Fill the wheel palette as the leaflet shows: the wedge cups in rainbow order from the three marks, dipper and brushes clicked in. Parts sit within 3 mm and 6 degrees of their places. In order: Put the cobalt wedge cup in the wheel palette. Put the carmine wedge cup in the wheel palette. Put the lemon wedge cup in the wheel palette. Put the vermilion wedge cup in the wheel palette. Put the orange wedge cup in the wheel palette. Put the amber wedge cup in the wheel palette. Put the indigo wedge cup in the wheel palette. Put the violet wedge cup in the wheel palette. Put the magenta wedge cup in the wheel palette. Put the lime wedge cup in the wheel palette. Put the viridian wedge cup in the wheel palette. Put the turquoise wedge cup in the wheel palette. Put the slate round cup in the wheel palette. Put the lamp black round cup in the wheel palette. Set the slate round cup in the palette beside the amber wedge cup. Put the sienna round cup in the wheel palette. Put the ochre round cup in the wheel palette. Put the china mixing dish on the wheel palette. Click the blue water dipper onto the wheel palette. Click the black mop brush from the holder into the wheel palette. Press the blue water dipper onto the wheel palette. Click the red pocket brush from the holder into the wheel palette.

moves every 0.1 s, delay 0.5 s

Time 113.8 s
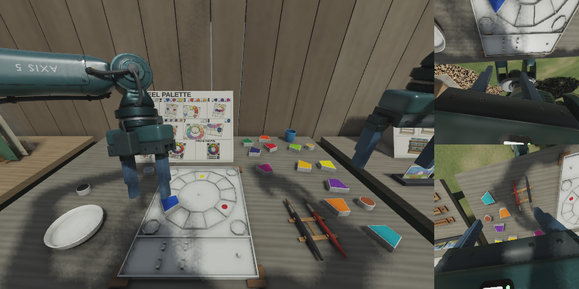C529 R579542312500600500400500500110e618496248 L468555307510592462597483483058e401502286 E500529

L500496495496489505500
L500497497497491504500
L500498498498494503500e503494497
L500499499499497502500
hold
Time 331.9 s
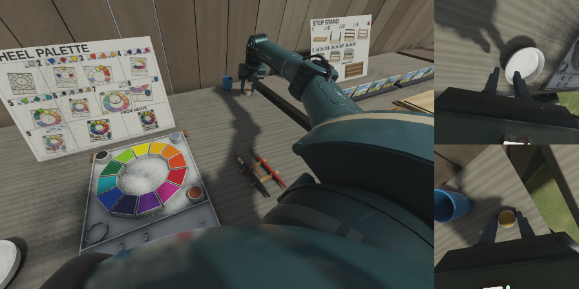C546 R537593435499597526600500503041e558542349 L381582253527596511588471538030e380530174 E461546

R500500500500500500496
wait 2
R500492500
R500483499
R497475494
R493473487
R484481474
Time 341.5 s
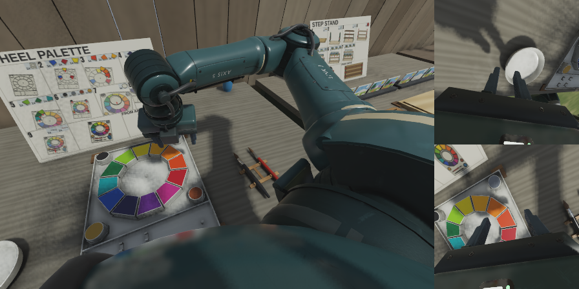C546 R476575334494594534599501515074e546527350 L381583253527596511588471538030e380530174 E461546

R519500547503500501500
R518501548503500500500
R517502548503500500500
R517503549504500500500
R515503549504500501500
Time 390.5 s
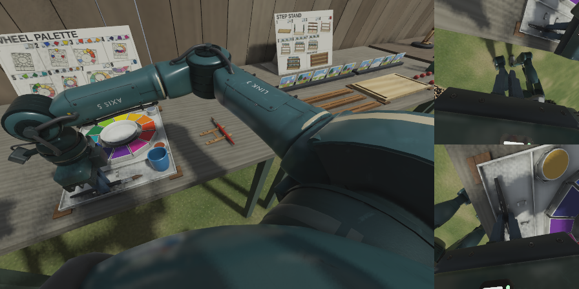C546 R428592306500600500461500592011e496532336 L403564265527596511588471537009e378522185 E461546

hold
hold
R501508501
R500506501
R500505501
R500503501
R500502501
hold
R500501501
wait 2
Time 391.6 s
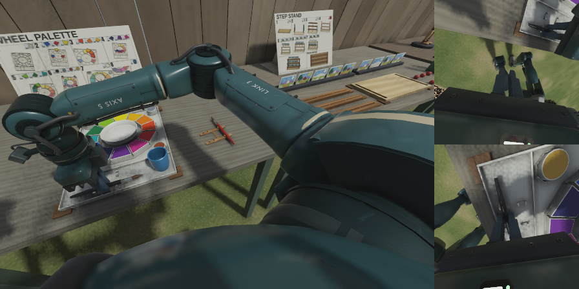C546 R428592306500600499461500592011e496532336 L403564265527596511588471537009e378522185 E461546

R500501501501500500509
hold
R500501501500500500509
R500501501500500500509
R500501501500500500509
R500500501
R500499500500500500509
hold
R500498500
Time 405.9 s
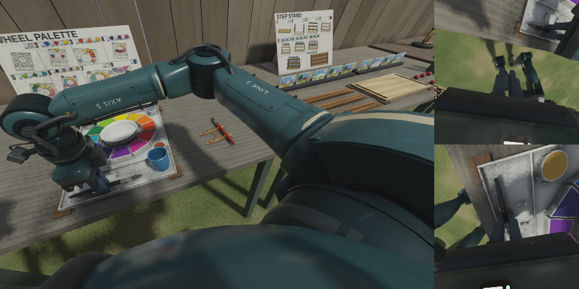C546 R427592305500600500461500592011e496532336 L403564265527596511588471537009e378522185 E461546

R501493501
R501494500
hold
R500498500
R500499500
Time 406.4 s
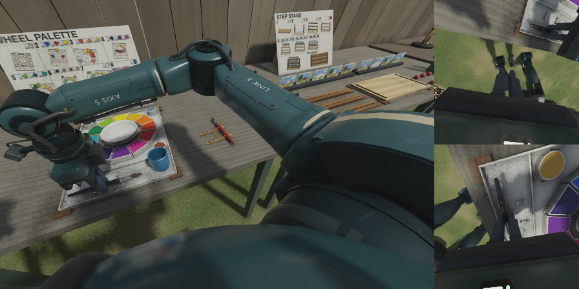C546 R428590306500600500461500592011e496530336 L403564265527596511588471537009e378522185 E461546

hold
hold
R500501500
R500502500
R500505500
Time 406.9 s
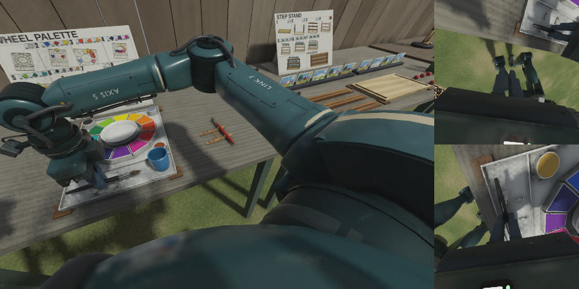C546 R428588306500600500461500592011e497528336 L403564265527596511588471537009e378522185 E461546

R500506500
R500506500
R500506500
R500505500
R500504500
R500503500
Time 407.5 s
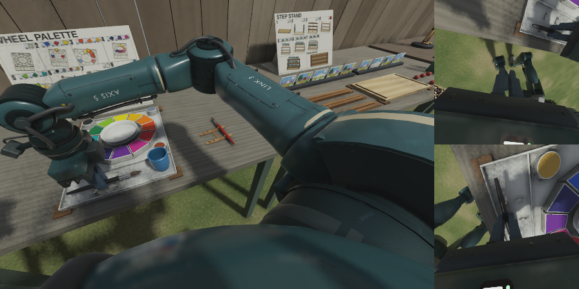C546 R428589306500600500461500592011e497529336 L403564265527596511588471537009e378522185 E461546

R500503500
hold
R500501500
hold
hold
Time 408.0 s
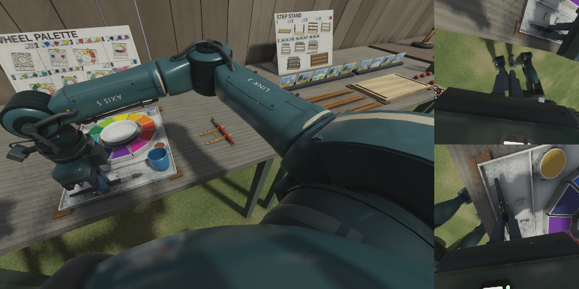C546 R428591306500600500461500592011e497530336 L403564265527596511588471537009e378522185 E461546

hold
R500501499
hold
R500501500
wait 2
R501501500
R501503500
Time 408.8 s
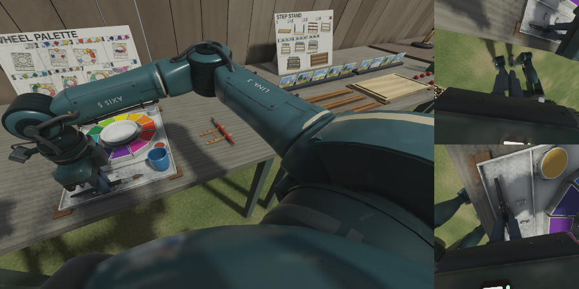C546 R428592306500600500461500592011e496531336 L403564265527596511588471537009e378522185 E461546

R500505500
R500507500
R500509500
R500510500
R500511500
R500512500
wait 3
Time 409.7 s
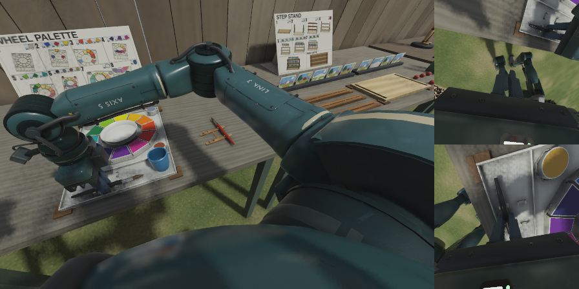C546 R428593306500600500461500592011e496531336 L403564265527596511588471537009e377522186 E461546

hold
hold
R500509499
R500508499
R500505500
R500503500
R500502500
R500501500
R500500500
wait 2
R500500500500500499509
hold
R500500500500500499509
R500500500500500500509
R500500500500500500509
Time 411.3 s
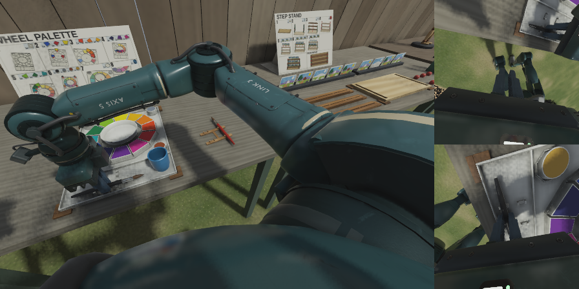C546 R428593306500600500461500592011e497531336 L403564265527596511588471537009e378522185 E461546

R500500500500500500509
R500500500500500500509
R500500500500500500509
hold
R500500500500500500509
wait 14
R500499500
hold
R501498500
hold
R500497500500500500509
hold
R500497500500500500509
hold
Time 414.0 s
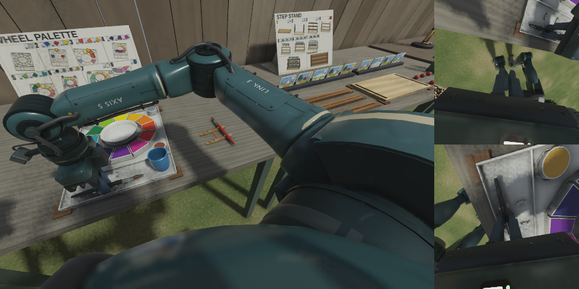C546 R428593306500600500461500592012e496531336 L403564265527596511588471537009e378522185 E461546

hold
hold
R500499500500500500514
R500499500500500500505
hold
hold
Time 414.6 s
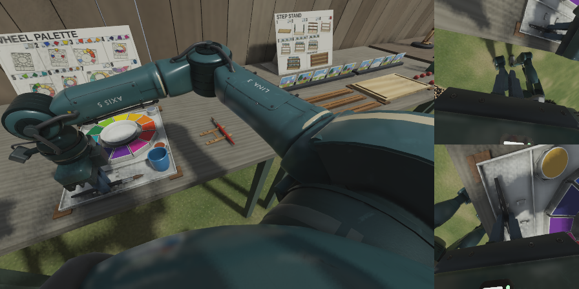C546 R428592306501600500461501592012e497531336 L403564265527596511588471537009e378522185 E461546

hold
hold
hold
R500495499
R500488499
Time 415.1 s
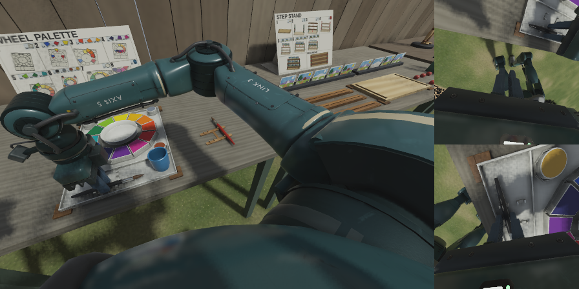C546 R428592306500600500461501592017e497530336 L403564265527596511588471537009e378522185 E461546

R501481501
R505477504500499500500
R512477508500494500500
R519480511500488500540
R522484513500484500540
R523487513500483500540
R524489514500483500537
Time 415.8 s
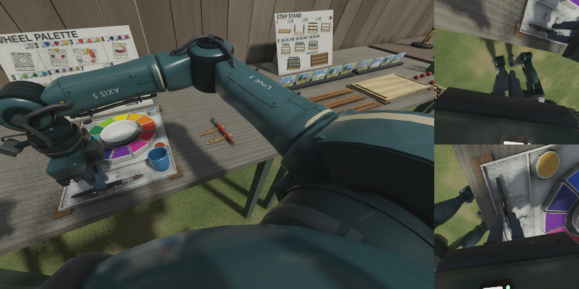C546 R429586306501600500461500592017e497528336 L403564265527596511588471537009e378522185 E461546

R525491515500483500500
R526495515500483500500
R526499514500483499500
R525501515500483499500
R524502515500484500500
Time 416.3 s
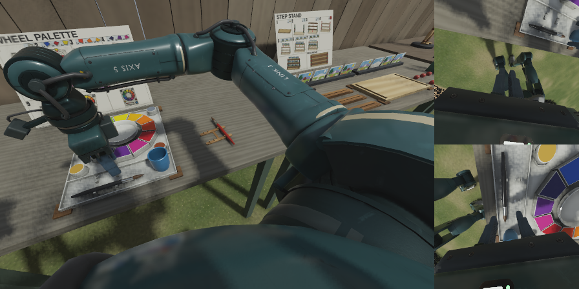C546 R439577312500600500440500580045e507524341 L403564265527596511588471537009e378522185 E461546

R521503512500486500500
R518504510500488500500
R513505507500493499500
R509506505
R505505503
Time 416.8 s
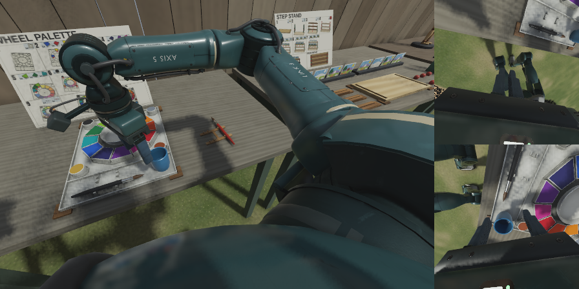C546 R452575320500600500418500558069e521525347 L403564265527596511588471537009e378522185 E461546

R502502501500500500500
hold
hold
R499503500500500500491
R499506500
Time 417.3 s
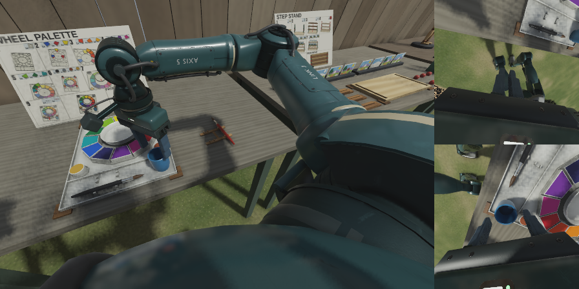C546 R460578324500600500411500546069e531527349 L403564265527596511588471537009e378522185 E461546

R500508499
R500509499
R500511499
R500510500
R500508500
R500505500
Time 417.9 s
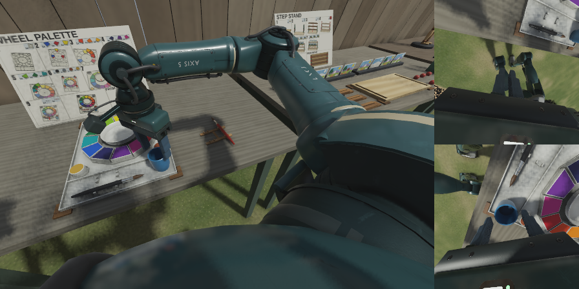C546 R460579324500600500411500546059e530528349 L403564265527596511588471537009e378522185 E461546

hold
hold
hold
R500500500500500500497
R500500500500500500509
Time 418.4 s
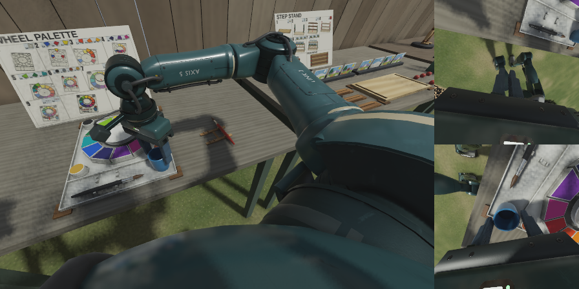C546 R460584324500600500411500546060e530530350 L403564265527596511588471537009e378522185 E461546

R500500500500500500497
hold
hold
R500500500500500500497
hold
hold
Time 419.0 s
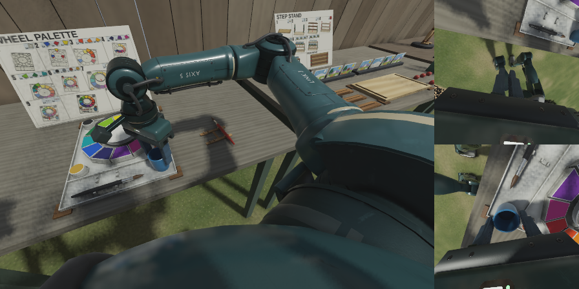C546 R460585324500600500411500546057e530531350 L403564265527596511588471537009e378522185 E461546

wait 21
R499499499
hold
hold
R499498500
R500497500
hold
R500496500500500500496
R500497499500500500509
R500498499500500500509
R500498500
hold
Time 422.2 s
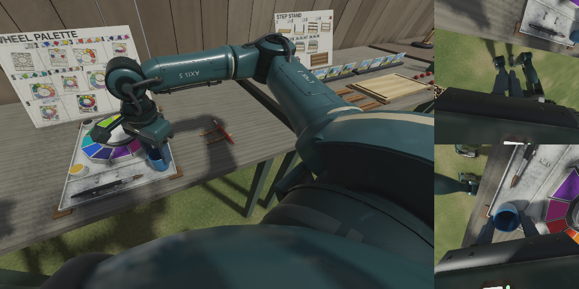C546 R460584324500600500411500546052e530530349 L403564265527596511588471537009e378522185 E461546

hold
hold
R500499500500500500515
R500499500500500500512
hold
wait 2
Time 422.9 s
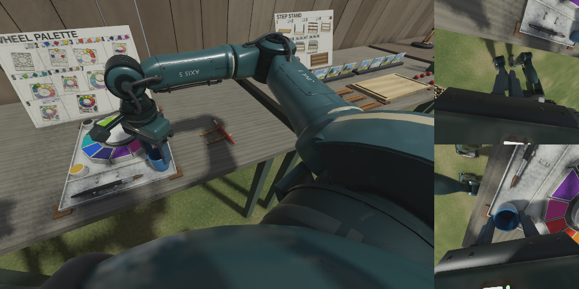C546 R460584324500600500411501546052e530530349 L403564265527596511588471537009e378522185 E461546

hold
R500496500
R500491499
R500485499e500489499
R501484501500499500500
R505485506500497500500
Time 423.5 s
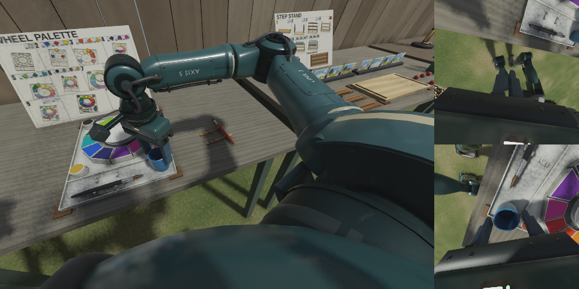C546 R460583324500600500411500546064e530530349 L403564265527596511588471537009e378522185 E461546

R512489511500494500500
R520493517500489500500
R527497522500484500463
R530499525500481500500
R530500525500480500500
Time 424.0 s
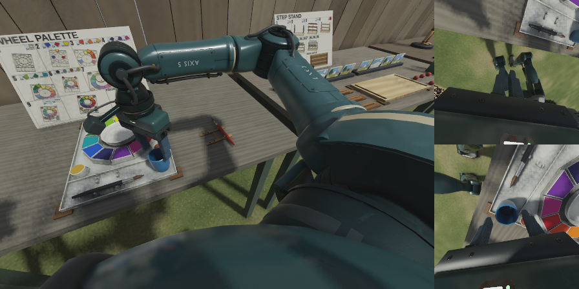C546 R460578324500600500411500545064e530527349 L403565265527596511588471537009e378522185 E461546

R531502525500480500500
R531504525500480500500
R530506525500481500500
R529508524500481499500
R529510524500481499500
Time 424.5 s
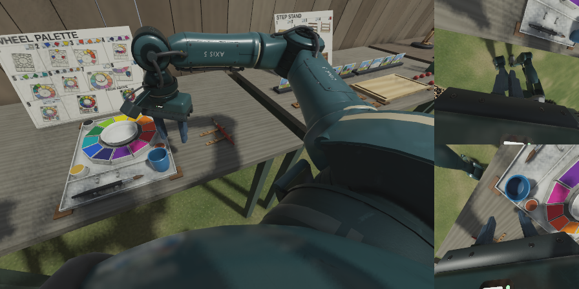C546 R472575334500600500402500521045e544528350 L403565265527596511588471537009e378522185 E461546

R528510524500481500500
R527508524501481500500
R526507523501481500500
R522510520500485500500
R518514516500490500500
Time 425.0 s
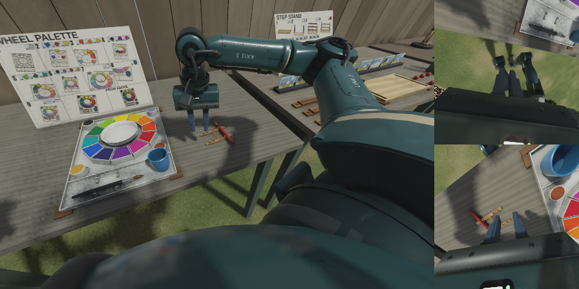C546 R488578347500600499401500485027e561532348 L403565265527596511588471537009e378522185 E461546

R514514512500495499500
R511511509
R506506505
hold
hold
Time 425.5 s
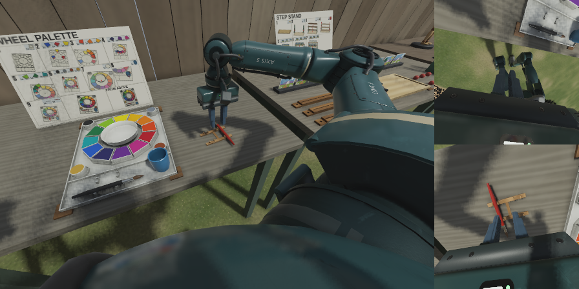C546 R501583359499600500410499456027e574535343 L403565265527596511588471537009e378522185 E461546

hold
R500500500
R500502500500499500495
R500505499
R500509498500500500500
R500513498
R500513498
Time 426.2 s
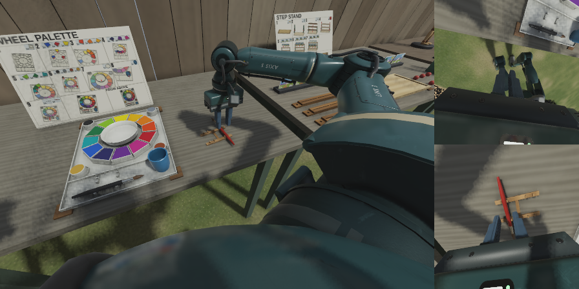C546 R505587362500600500411500454027e577537342 L403565265527596511588471537009e378522185 E461546

R500511499
R500507499
hold
R501501500
hold
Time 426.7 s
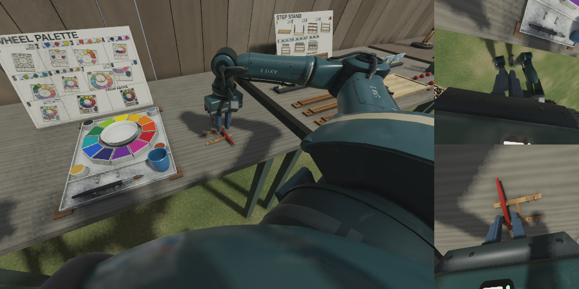C546 R505591361500600500412500453022e577538342 L403565265527596511588471537009e378522185 E461546

hold
R500500500500500500479
hold
hold
hold
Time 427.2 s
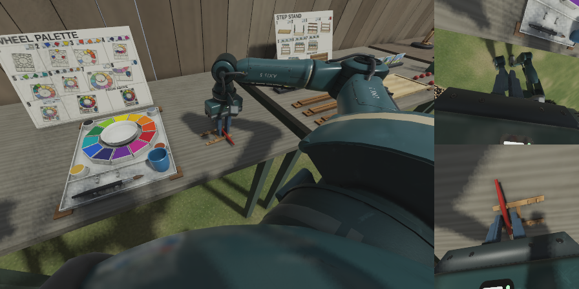C546 R505594361500600500412500453022e578538342 L403565265527596511588471537009e378522185 E461546

hold
hold
hold
hold
R499491500
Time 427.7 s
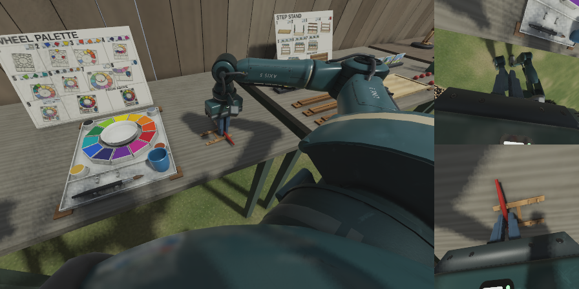C546 R505594361500600500412500453009e578538342 L403565265527596511588471537009e378522185 E461546

R498482500
R492474497
R486471493500501500500
R481472489500507500500
R479476487500514500500
R478481486500517500500
R477485486500519500500
R476490484500519500500e478492507
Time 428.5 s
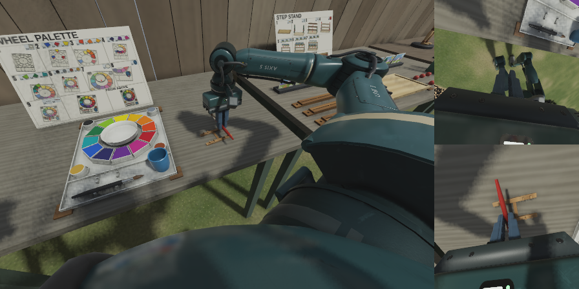C546 R503586360500600500412500453009e577537342 L403565265527596511588471537009e378522185 E461546

R474494483500519500500
R473497483500519500500
R472499483499520501500
R472500484500519501500
R472501485500519500500
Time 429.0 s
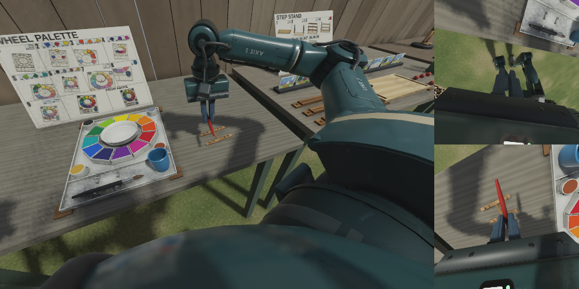C546 R492575353500600500402500479009e567533346 L403565265527596511588471537009e378522185 E461546

R472501486500519500500
R472501485500520500500
R473500484500520501500e472494500
R474500484500519501500
R473499484500519501500
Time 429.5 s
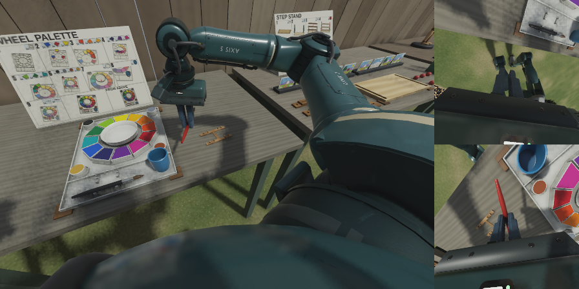C546 R477574344500600500401500513009e553531349 L403565265527596511588471537009e378522185 E461546

R473500484500519500500
R473500484500519500500
R474500484500519500500
R473500484500519500500
R473499484500519500500
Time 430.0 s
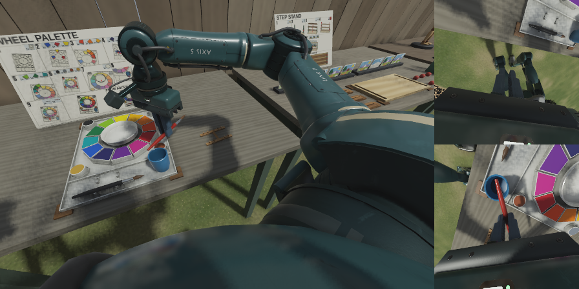C546 R463574336500600500412500547009e538529350 L403565265527596511588471537009e378522185 E461546

R473500484500519501500
R473500484500519501500
R471500483500518500500
R470501482500516500500
R467508481501510500500
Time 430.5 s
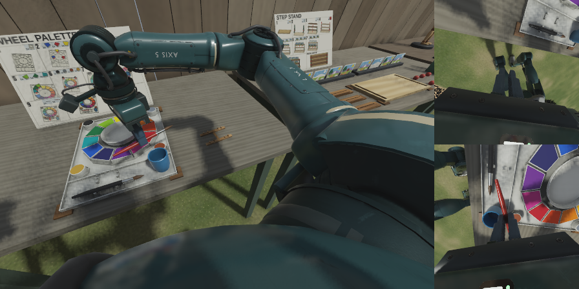C546 R449574328501600500433501575009e522527348 L403565265527596511588471537009e378522185 E461546

R465517480
R475525484500500501500
R488528491
R496525497
R499520499
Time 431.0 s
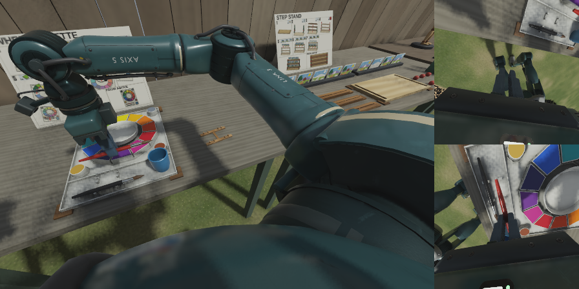C546 R433575319500600500460501592009e506526342 L403565265527596511588471537009e378522185 E461546

R500511500
hold
hold
hold
R499501501
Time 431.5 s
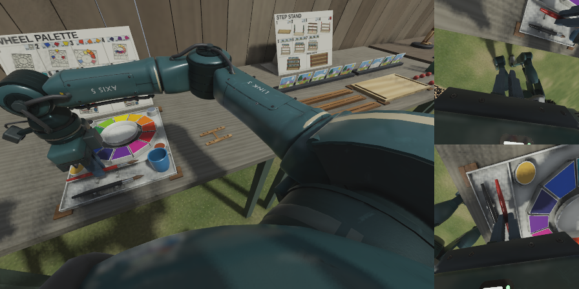C546 R424587313500600500461500592009e496532336 L403565265527596511588471537009e378522185 E461546

R499502502
R499503502
R500504501
R500505501
R501505501
R501505501
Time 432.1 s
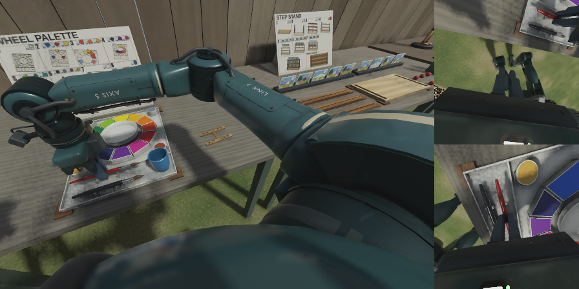C546 R424589313500600500461500592009e496533336 L403565265527596511588471537009e378522185 E461546

R500505500
R500504500
R500503500
hold
hold
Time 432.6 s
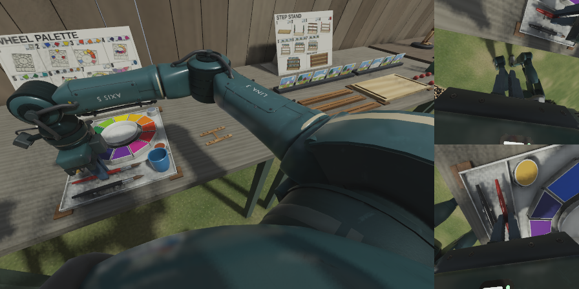C546 R424591314500600500461500592009e496535336 L403565265527596511588471537009e378522185 E461546

R500501499
R500501498
R500502498
hold
R500502500
R500502500
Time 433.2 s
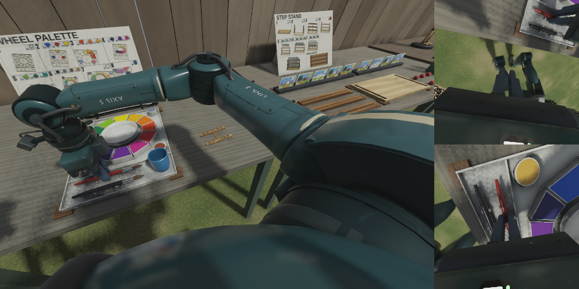C546 R424593314500600500461500592009e496535336 L403565265527596511588471537009e378522185 E461546

R500502500
R500503500
hold
hold
R499504499
